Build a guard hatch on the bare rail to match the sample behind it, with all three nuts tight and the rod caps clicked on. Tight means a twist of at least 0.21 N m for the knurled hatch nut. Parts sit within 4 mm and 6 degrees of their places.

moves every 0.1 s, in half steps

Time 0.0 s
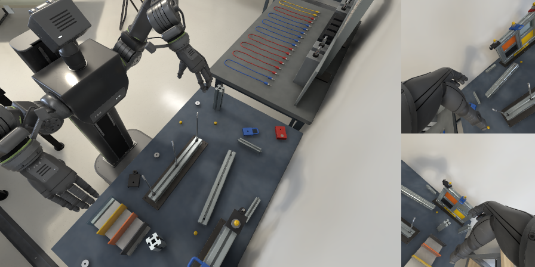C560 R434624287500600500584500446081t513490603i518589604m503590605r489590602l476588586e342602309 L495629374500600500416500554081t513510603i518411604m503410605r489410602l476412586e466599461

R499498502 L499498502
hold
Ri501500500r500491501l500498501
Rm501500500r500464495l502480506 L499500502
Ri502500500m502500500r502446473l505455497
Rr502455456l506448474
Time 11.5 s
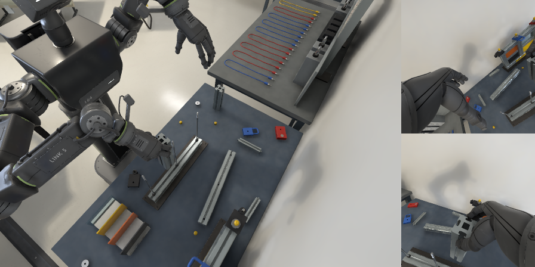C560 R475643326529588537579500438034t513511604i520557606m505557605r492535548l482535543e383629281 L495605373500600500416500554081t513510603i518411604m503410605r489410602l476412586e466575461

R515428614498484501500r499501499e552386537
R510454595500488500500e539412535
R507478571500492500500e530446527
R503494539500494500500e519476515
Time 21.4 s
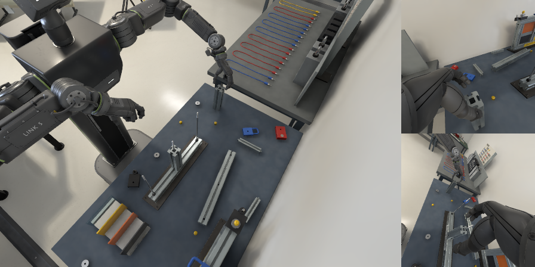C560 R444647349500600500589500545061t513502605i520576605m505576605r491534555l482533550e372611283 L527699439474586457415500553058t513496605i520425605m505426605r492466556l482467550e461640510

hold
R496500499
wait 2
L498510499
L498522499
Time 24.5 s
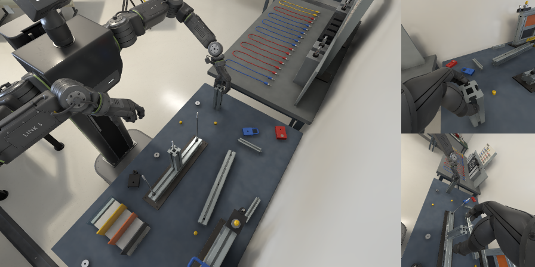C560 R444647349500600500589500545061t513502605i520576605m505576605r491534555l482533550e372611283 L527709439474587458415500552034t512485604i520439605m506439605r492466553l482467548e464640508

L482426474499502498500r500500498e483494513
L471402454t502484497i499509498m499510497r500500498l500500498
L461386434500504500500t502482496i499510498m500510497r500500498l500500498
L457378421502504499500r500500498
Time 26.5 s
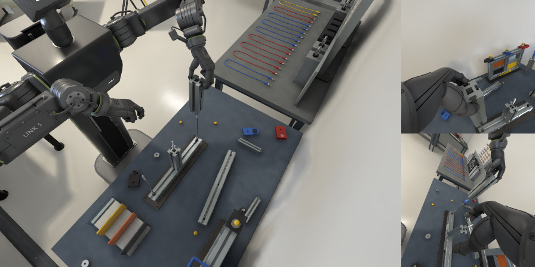C560 R444647348500600500589500545061t513502605i520576605m505576605r491534555l482533550e372611283 L499635377474589462416499555033t513485605i520439605m505440605r491465547l482465543e487617480

hold
hold
hold
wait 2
L499500502
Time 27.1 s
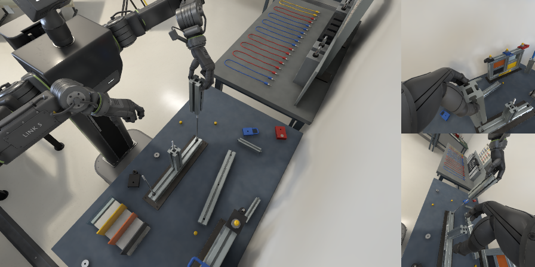C560 R444647348500600500589500545061t513502605i520576605m505576605r491534555l482533550e372611283 L499635377474589462416500555033t513485605i520439605m505440605r491465547l482465543e487617480

Lt501481496m500510496r500499500
hold
hold
L500500500499502498500
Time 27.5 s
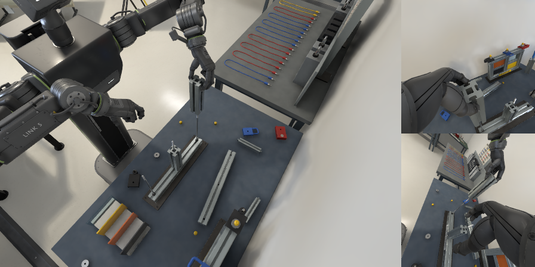C560 R444647348500600500589500545061t513502605i520576605m505576605r491534555l482533550e372611283 L500636377474589462416500555033t513485605i520439605m506440605r491464547l482465543e487617481

L504504499499506498500
L504508499
L502510501500504500500
L501512502
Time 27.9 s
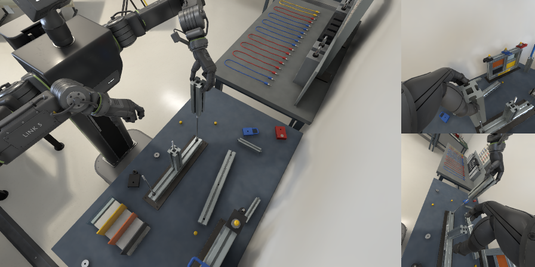C560 R444647348500600500589500545061t513502605i520576605m505576605r491534555l482533550e372611283 L501638377474589462418500557033t513485605i520439605m506440605r491464547l482465543e487618481

L498514501
L496520501
L496522501
L496516501
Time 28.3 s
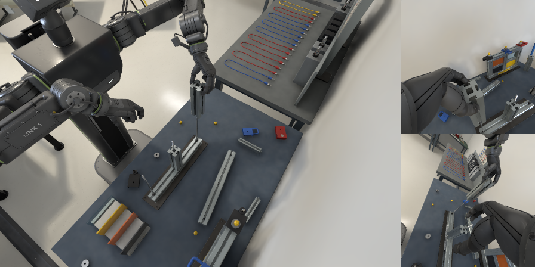C560 R444647348500600500589500545061t513502605i520576605m505576605r491534555l482533550e372611283 L501642377474589462418500558033t513485605i520439605m506440605r491464547l482465543e487619481

hold
L498500501
hold
hold
L498518501
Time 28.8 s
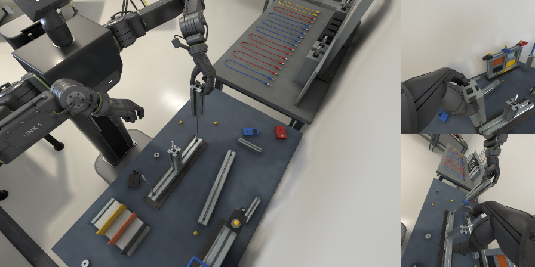C560 R444647348500600500589500545061t513502605i520576605m505576605r491534555l482533550e372611283 L501642377474589462418500558033t513485605i520439605m506440605r491464547l482465543e487620481

L498542501
L498570501
L498586501e502526506
L499602502e502530506
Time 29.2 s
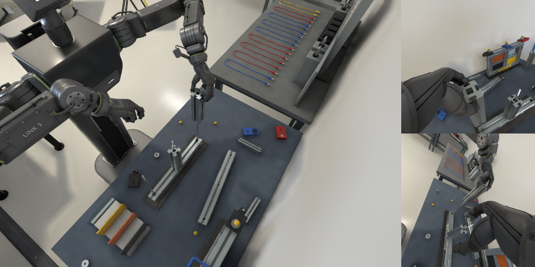C560 R444647348500600500589500545061t513502605i520576605m505576605r491534555l482533550e372611283 L501653377474589462418500557033t513485605i520439605m506440605r491464547l482465543e488624482

L497612503e503534503
L496618501e506538498
L496616501e507538494
L496610501
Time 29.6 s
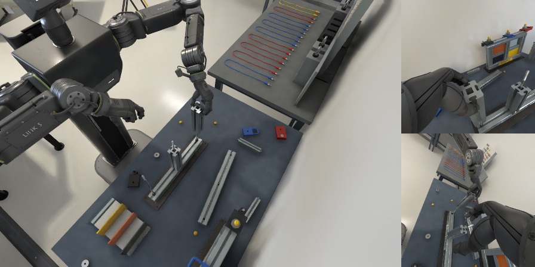C560 R444647348500600500589500545061t513502605i520576605m505576605r491534555l482533550e372611283 L501674377473589462418500558033t513485605i520439605m506440605r491464547l482465543e488630483

L499600502
L497582503
L496562501
L498542501
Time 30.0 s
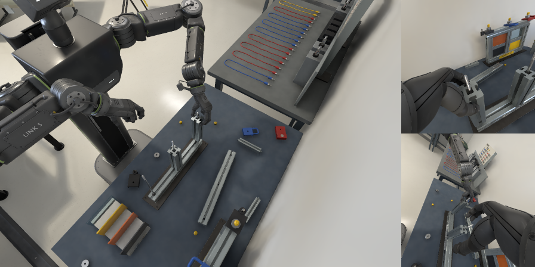C560 R444647348500600500589500545061t513502605i520576605m505576605r491534555l482533550e372611283 L501691377473589462418500558033t513485605i520439605m506440605r491464547l482465543e489636481

L498526501
L498518501
L498516501
L498518501
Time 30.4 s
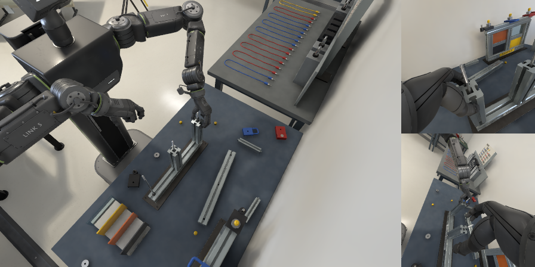C560 R444647348500600500589500545061t513502605i520576605m505576605r491534555l482533550e372611283 L501695377474589462418500558033t513485605i520439605m506440605r491464547l482465543e490638480

L498520501
L498514501
hold
hold
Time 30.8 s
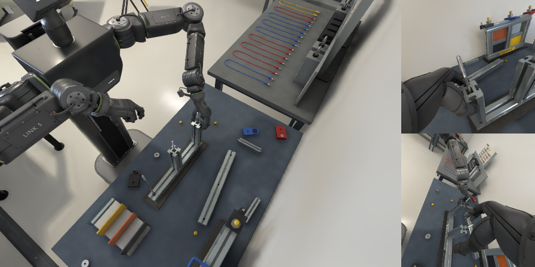C560 R444647348500600500589500545061t513502605i520576605m505576605r491534555l482533550e372611283 L501698377473589462418500558033t513485605i520439605m506440605r491464547l482465543e490640480

hold
Rt500501500i500498500m500499500 L498500501t501490498i500505499m499506498
Rt500508500i500495500m500496499r500500499l500500499 Lt501500500i500501500m500501500
Rt500502500i500498500m500499500r500499500l500500501 Lt500501500i500499500m500499500
Ri500501500l500500501 Lt500501500i500498500m500498500
Rr500500501l500500501 Lt500501500i500497500m500497500
Lt500502500i500497500m500497500
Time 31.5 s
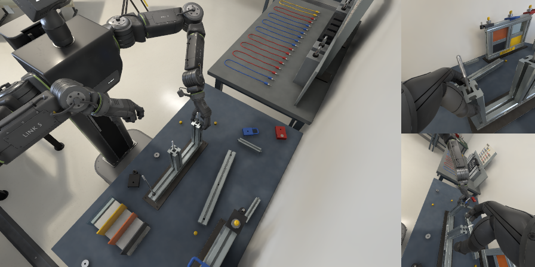C560 R444647348500600500589500545057t513505605i520574605m505574605r491533555l482533551e372611283 L501698377474589462418500558038t513488605i520437605m506437605r491464547l482465543e490640480

Lt499508500i500491500m500491500r500500501l500501502
Lm500491500r500502505
Lt499505500i500493500l501502504
Lt500501500r500501503l500501502
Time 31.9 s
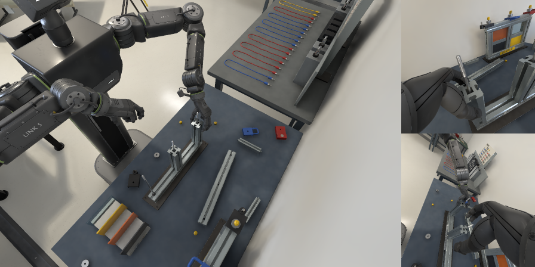C560 R444647348500600500589500545058t513504605i520575605m505575605r491534556l482533551e372611283 L501698377474589462418500558054t512495605i520429605m506428605r491466551l482466545e490640480

Lr500500502l501502503
Lr500500502l501501502
R499502488500506500500 L498486501l501501502
R502510468502514501500 L498462501r500500502
R505522438507528502500 L499428502502504499500r500500502l500500501e498464509
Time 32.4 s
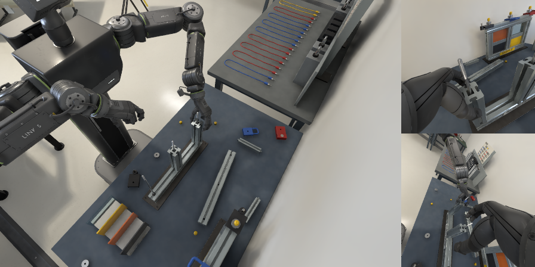C560 R444648346500600501591500542058t513504605i520575605m505575605r491534556l482533551e371612283 L501696377474589462418500557054t513494605i520427605m506428605r491466554l482468549e490639480

R508532404509544504500 L499390502503510497500e493446512
R512542378511556503500 L497368503509522493500
R512548364513562503500 L493362504513540488500l500499501
R512550359515564502500 L472372504518558482500
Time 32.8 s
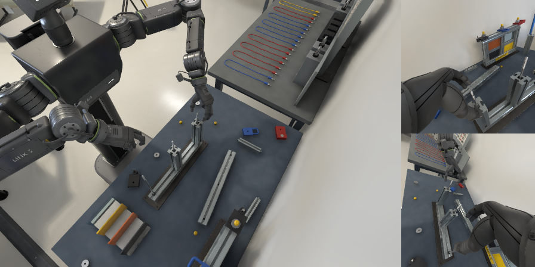C560 R447655327499600509599500512058t513504605i520575605m505575605r491534556l482533551e360620280 L501675378473591470426500567054t513494605i520427605m506427605r491466555l482468549e488629482

R512552357515566500500 L442392502519570478500
R512554359514566498500e459530501 L407414495518574474500
R512556359512564497500e467524501 L378428488515570471500
R512556359511564495500 L360436483512568470500
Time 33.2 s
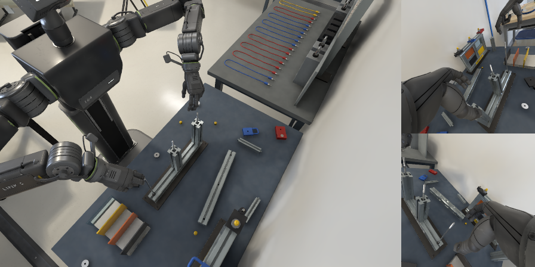C560 R449663305503598517597501477058t513504605i520575605m505575605r491534556l482533551e352626280 L490660378478597488455501589054t513494605i520427605m506427605r491466555l482467550e489621479

R510556360510564493500 L355442480508568469500e510442441
R512556359509564489500 L370450480506562471500e508440440
R512556359507564490500 L396460484504552476500
R513554361507564488500 L430472488501536483500
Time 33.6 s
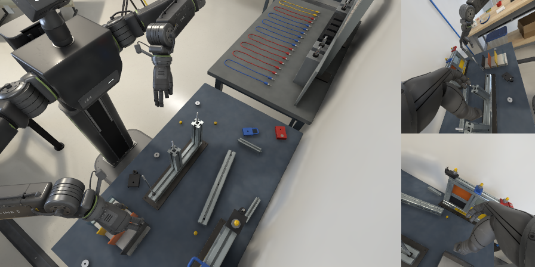C560 R453675276517596522578500438058t513504605i520575605m505575605r491534556l482533551e351630280 L465649374497600500497500600054t513494605i520427605m506427605r491466555l482467550e491611469

R513554363507564488500
R516552365506562486500 L488494501499508498500
R517550362506562486500e550510494 L497498503
R517546362504562484500
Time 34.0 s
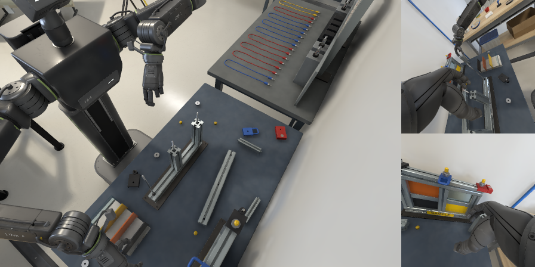C560 R456685251532593518549500413058t513504605i520575605m505575605r491534556l482533551e357633279 L460647374501600500506500600054t513494605i520427605m506427605r491466555l482467550e491609466

R517544362504562484500
R518544364502560485500
R518546370501558483500
R517544389500550485500
